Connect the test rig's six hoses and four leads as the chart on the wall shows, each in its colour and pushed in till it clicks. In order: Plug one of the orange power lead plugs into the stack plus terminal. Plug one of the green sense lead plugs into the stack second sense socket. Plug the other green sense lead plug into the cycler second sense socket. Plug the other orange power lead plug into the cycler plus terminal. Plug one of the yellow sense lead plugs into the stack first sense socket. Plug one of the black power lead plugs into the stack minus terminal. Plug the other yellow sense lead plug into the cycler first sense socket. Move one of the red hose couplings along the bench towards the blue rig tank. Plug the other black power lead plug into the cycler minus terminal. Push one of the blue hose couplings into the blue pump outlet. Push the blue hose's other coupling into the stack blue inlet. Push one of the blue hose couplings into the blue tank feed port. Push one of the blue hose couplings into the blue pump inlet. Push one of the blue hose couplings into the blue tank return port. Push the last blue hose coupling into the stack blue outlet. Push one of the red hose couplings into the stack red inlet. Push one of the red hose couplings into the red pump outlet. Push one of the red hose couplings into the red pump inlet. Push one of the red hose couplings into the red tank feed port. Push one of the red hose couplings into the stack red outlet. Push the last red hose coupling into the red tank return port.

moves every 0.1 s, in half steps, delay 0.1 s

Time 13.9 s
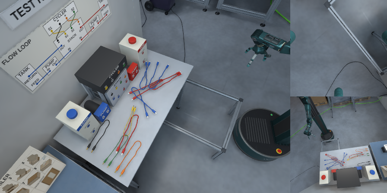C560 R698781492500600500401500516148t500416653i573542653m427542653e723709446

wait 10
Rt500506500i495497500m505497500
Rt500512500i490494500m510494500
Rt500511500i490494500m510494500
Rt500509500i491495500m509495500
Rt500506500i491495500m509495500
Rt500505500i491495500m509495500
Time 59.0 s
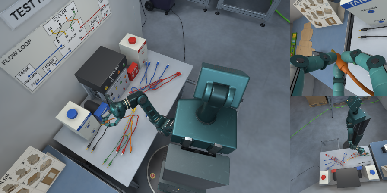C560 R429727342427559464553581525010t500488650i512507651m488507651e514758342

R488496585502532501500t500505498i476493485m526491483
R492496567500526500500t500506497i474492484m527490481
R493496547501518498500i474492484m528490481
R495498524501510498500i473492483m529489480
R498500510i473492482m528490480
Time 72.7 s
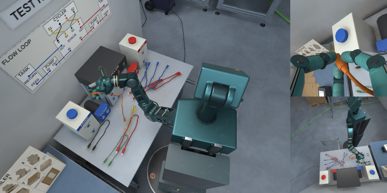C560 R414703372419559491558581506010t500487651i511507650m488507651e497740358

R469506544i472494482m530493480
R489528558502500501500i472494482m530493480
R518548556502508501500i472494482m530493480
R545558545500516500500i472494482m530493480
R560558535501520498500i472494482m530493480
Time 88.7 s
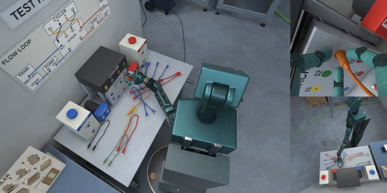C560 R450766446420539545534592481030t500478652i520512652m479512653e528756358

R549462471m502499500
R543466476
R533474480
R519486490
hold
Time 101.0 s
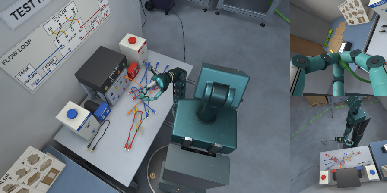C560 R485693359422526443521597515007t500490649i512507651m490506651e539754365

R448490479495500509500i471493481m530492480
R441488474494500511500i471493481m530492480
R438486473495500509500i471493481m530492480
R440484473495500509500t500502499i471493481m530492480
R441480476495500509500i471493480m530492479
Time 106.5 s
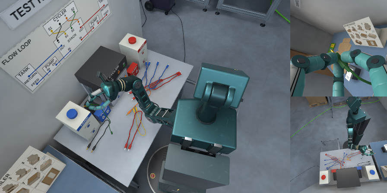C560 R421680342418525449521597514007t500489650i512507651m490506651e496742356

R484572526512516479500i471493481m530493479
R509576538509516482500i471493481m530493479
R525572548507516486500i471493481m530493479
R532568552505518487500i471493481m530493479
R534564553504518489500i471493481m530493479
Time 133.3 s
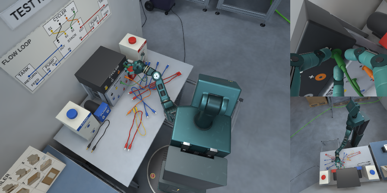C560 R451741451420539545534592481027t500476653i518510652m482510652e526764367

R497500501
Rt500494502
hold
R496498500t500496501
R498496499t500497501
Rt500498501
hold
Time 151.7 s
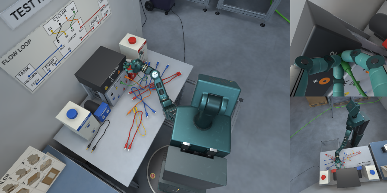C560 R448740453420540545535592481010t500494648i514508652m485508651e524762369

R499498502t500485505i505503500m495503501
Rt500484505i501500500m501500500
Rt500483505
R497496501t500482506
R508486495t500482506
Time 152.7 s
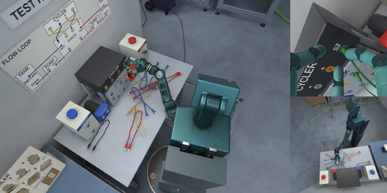C560 R458732447420539545535592481035t500468655i520511652m480511652e528764368

R519486490t500508498
hold
R500500500
hold
R501494496
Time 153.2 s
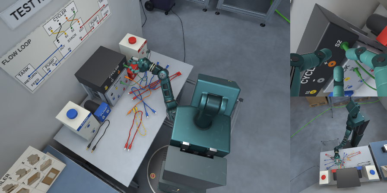C560 R461730446420539545535592481029t500478652i520511652m480511652e530765368

R498478482t500503499i496498499m504498499
R494460466t500501500i499500500m501500500
R492452459t500503499i496498499m504498499
R495458462t500499501i501501501m499501501
R498474478
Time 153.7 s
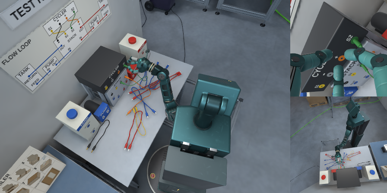C560 R460722439420539545535592481023t500480652i517510652m483510652e528764368

hold
R500498500
hold
B499500500
B490500500
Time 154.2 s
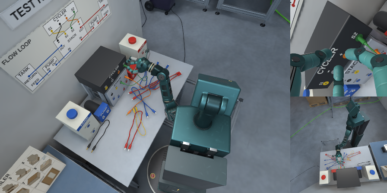C560 R460719437420539545535592481027t500478653i519511653m481511653e527764368

B475500499
B461500498
B454500498
B456500498
B466500498
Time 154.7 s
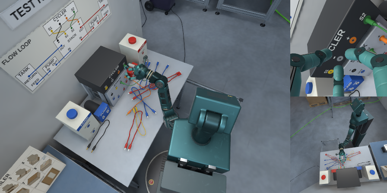C560 R457719421420539545535592481027t500478653i519511653m481511653e524764355

B484500499
hold
hold
R500508500499496487500 B499500500
R496512482500490470500
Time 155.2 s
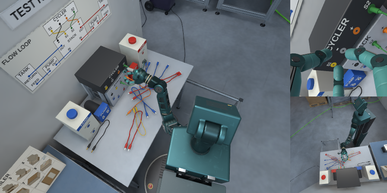C560 R456720416420540545535592480027t500478653i519511653m481511653e522764346

R492520469500484455500
R493534474499478446500
R494550481497474444500
R492562480497468445500
R488568474498462448500
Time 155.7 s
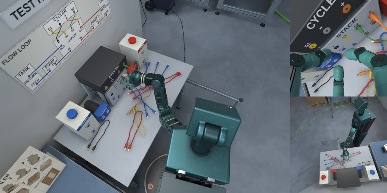C560 R454730409438571532573568491027t500478653i519511653m481511653e518756354

R487572472499458451500
R487580472500452455500
R490586475498450459500
R489592477496446464500
R488596476495444468500
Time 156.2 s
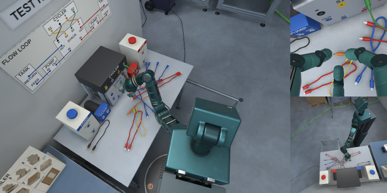C560 R452751401464592511591533526027t500478653i519511653m481511653e511750357

R486602474493444474500
R488602474493446478500
R491602478491450484500
R492596482492454488500
R493578485493464491500
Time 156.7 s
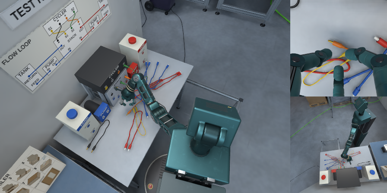C560 R450779395483598491573519566027t500478653i519511653m481511653e505746357

R496554488496476494500
R498528493497488497500
hold
hold
hold
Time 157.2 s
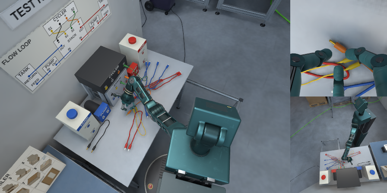C560 R449788392489598486563518576027t500478653i519511653m481511653e502741358

R501522496503502499500
R500546494503504499500
R501558492
R502554494500504500500
R501548496
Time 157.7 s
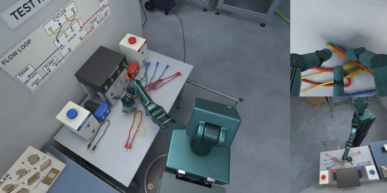C560 R449797391489599487564517575027t500478653i519511653m481511653e502744356

R501540498
R500522500
Rt500501500i497498500m503498500
R500506500i496498500m504498500
R502506501497500501500i496497500m504498500
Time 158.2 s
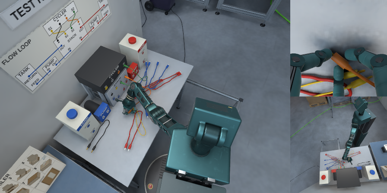C560 R449804391489599487565517574025t500478653i517510653m483510652e503745356

R502508501497500503500i496497500m504498500
R502508501497500503500t500502499i499499499m501499499
Rt500505498i496497498m505497498
R500508500497504501500t500508497i493496496m508496496
R500504500498516499500
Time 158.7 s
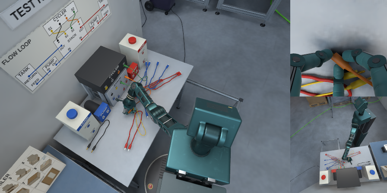C560 R449804391486598485565520573019t500479652i514508652m486508652e503745357

R500500500500528500500
R501494503499542502500
R501488503499552504500t500505498
R502486501499556504500
R500488500498556506500
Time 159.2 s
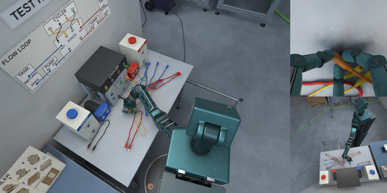C560 R449802391481598489585522548017t500481652i514508652m486508652e508754351

R500492500498556506500
R500498500500556506500
R500500500499556508500
R502500501501554509500
R502500501502554507500
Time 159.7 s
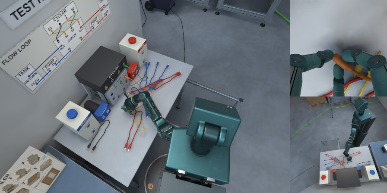C560 R449801392472596500596528500017t500481652i514508652m486508651e515766339

R503502499504554508500
R503504499505552515500i492496496m507497497
R503508497511544523500
R504514495516526536500
R507516494522508544500i492497496m507497496
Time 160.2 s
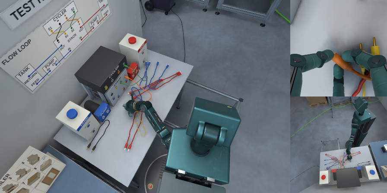C560 R449802392462590519582543462017t500481652i514508652m487508651e521774324

R510514497524502545500i492497496m507497496
R510510497523500543500i493497497m507497497
R507514498518500539500i493497497m507497497
R505516498513500533500i494498497m508497497
R503516499507500522500t500502499i495498497m508497496
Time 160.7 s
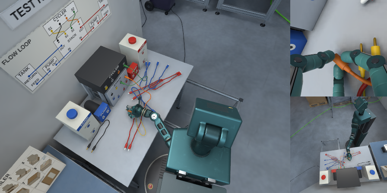C560 R450802392432565536558576472014t500484651i511506651m485509652e532779310

Ri495499498m509497496
Rt500499501i496500499m510496496
Ri497501499m511496495
R496516499497498503500i498502499m511496495
Rt500502499i498499499
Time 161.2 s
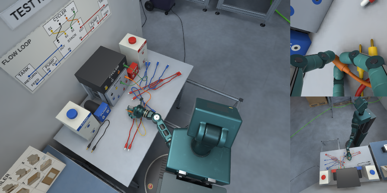C560 R451802392429559538553581475014t500484651i509505650m484509653e534780309

hold
hold
Ri498499499
hold
Ri498499499
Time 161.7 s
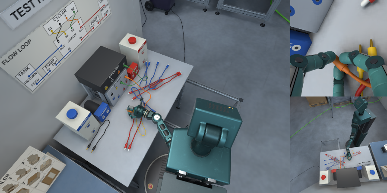C560 R451802392428558538553581475013t500485650i509505650m483510653e534780309

hold
hold
hold
R496494499t500502499i495498498m513493494
R497470497t500509496i487493492m521488488
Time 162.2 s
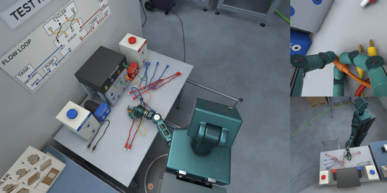C560 R451802392428559538553581475013t500486650i509505650m483510653e534780309

R500438496501500503500t500514493i479489485m527485482
R507418492506500502500t500512493i478488483m527485481
R518404481511502506500t500510494m528485481
R526398476517504511500t500509495i479489484m528485481
R530396471521504512500i479489484m528485481
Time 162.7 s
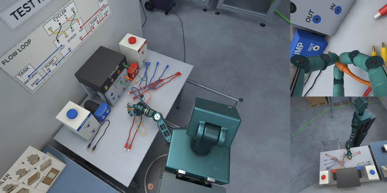C560 R453783389427555541550584478009t500489649i509505649m485509652e535780306

R530396471521504512500i478489484m528486481
R530396471520506514500i478489484m528486481
R532394471520506516500i478490484m528486481
R531394473519504513500i478490484m528486481
R529392479519504513500t500508495i478490484m529486481
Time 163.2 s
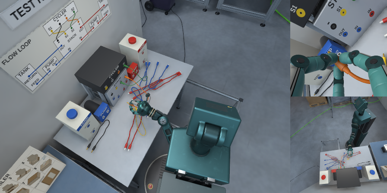C560 R461754382424537553539592492009t500489649i509505649m485509652e539781299

R523394496515502510500i478490484m529487481
R515398516513502505500i477490484m529487481
R501424556504502495500t500508496i477490484m529487481
R486456589492502486500i477490484m529487481
R480484606482504479500i477491483m529487480
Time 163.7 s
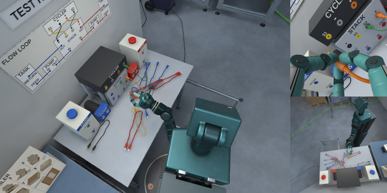C560 R465730388424530558536593500009t500489648i509505649m485509652e534780311

R478502605479504477500i477491483m529488481
R478512600474502478500i477491483m529488481
R477516596472502479500i477491483m529488481
R478518594471502481500t500507496i477491483m529488481
R477522592472502483500i476491483m530489481
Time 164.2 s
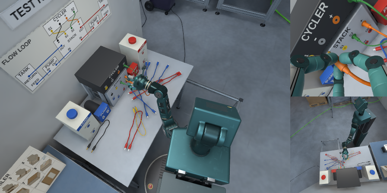C560 R459732414433555549553582480009t500489649i509505649m484509652e523767341

R470526581477502487500t500507497i476491483m530489481
R465530566484502492500i476491483m530489481
R464530546491500495500i476491483m530489481
R466528528496500499500t500506497i476491483m530489481
R478518513i476491483m530489481
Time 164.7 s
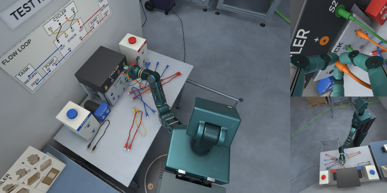C560 R451739431439568540560573467009t500489649i509505649m484509652e517754355

Ri475491482m530489480
Ri475491482m530489480
Ri475491482m530489480
Rt500505497i475492482m530489480
Ri475492482m530489481
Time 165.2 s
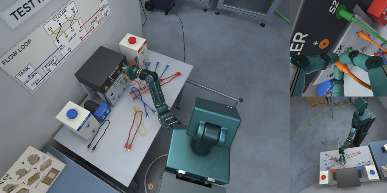C560 R449740432438568540560573467009t500489649i509505649m484509652e516754355

R497502501501500498500t500505498i475492482m531489480
R490502509502504494500i475492482m531489480
R482500513503506493500i475492482m531490480
R481500510i475492482m531490480
R486498508501502498500t500504498i475492482m531490480
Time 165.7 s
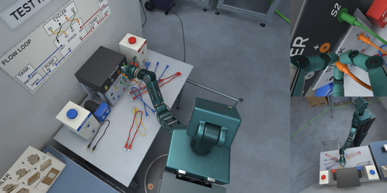C560 R447741434442570542561571466009t500489649i509505649m484509652e514752355

R489498507i475492482m531490480
R489498507i475492482m531490480
R489500507i475492482m531490480
R490500505i475492482m531490480
Rt500503499i475492482m531490480
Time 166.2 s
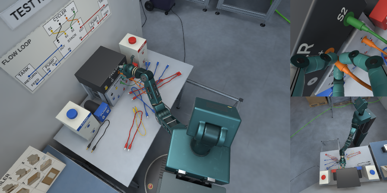C560 R444741436442570543561571466009t500489649i509505649m484509652e512750356

Ri474492482m531490480
Ri474492482m531490480
Ri475493482m532490480
R497502501i475493482m532490480
R497502501501500503500t500507496i469489474m538486471
R500502500509500510500t500509495i467488471m540485468
R500502500515498516500i467488471m540485468
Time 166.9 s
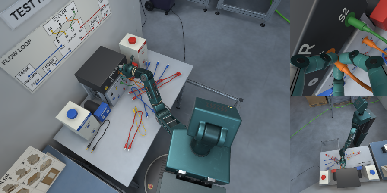C560 R444741436442569543561572466009t500489649i508505649m485509652e511750356

R503502499519498522500t500508496i469489474m538486471
R503500499520498527500i470490475m538486470
R503498499519498530500i470490475m538486470
R503496499517498530500i469490475m538486470
R503496499514498526500t500506497i468489473m539486470
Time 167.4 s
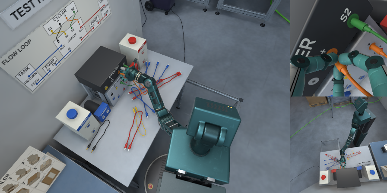C560 R444741436429549551546587479008t500491648i508504648m484509652e516759350

R501498503509498521500i470490475m539486470
R494496504507500511500i470491476m539486470
R488494508i471491477m539486470
R481494510501500503500t500505498i471491477m540486470
R479496511t500504498i470491476m540486470
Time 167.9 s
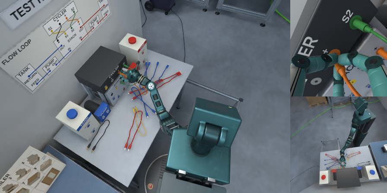C560 R443741436423536553534593486007t500491648i506504647m484509652e518761347

R479496511i471492478m540486470
R476496512i471492478m540486470
Rt500515489i477487482m534480474
Rm534480475
hold
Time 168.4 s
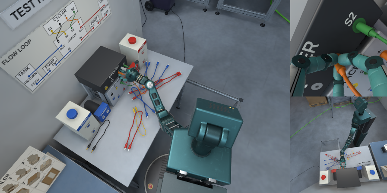C560 R441741438423536553533593486006t500492647i506504647m484509651e517759349

Rt500513491
hold
hold
R498500499
R506502496
R506502496m535480474
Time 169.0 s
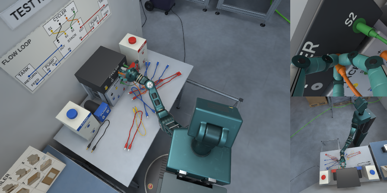C560 R441741438423535553533593486006t500493647i507504647m484509652e517760349

hold
R506500496
hold
R505500498t500516489i474485477m538479469
R503502499t500517488i472484474m540477466
R501502498t500514491i477487481m532482476
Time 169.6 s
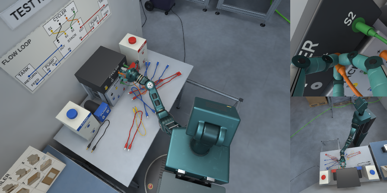C560 R441741438423535553533593486006t500493647i506504647m484509652e517760348

Rt500505497i492495495m512493494
R501502498t500499500i501500500m500500501
Rt500498500i501501500m499500500
Rt500498500i501501500m499501500
R498502499t500498500i501501500m499501499
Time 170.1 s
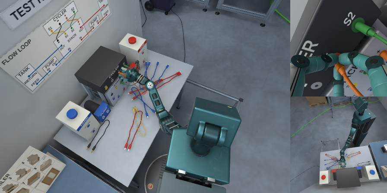C560 R442741438423535553533593486010t500491647i508505648m482511653e517760348

hold
Ri501501500
R501498498
R516488491i501500499
R532474482
R546464474
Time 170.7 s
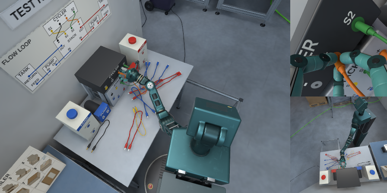C560 R443741437423535553533593486014t500489647i510506648m481511652e518761348

R551460472m501499500
R545466476t500496502i504503503
R532474482t500493504i507504504
R517486489t500492504i507504504
R506496496t500494503i505503503
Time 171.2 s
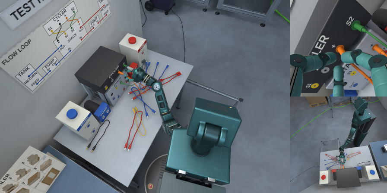C560 R454732431423535553533594486018t500485649i513508650m481511652e523764345

Rt500496501
Ri502501501
R501496498501500498500t500498500
R502476488501496492500
R505454474501490485500i499500500
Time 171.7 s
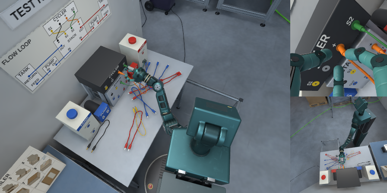C560 R455731430423536553534593486027t500478652i519511652m481511652e523764345

R510430455503484475500t500503499i495497498m505497498
R512422438504478465500t500501500i499500500m501499500
R511444430506472455500t500503499i496497498m504497498
R508482426504468448500t500507498i491495496m509495496
R510524427506466445500t500500501i502501501m498501501
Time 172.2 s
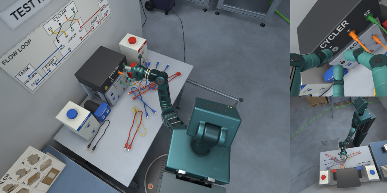C560 R457716415428556541561579499020t500480651i515509651m485509651e521755356

R512556432504464444500
R516584440502464448500
R517598449501466451500
R515608461501472458500
R511610470501476464500
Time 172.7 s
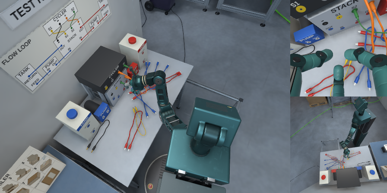C560 R462736399451583525587544524024t500480652i518510652m482510652e518751358

R506612479498480471500
R503612486498482476500
R502608490499486478500
R501600492501488481500
R500580494499490487500
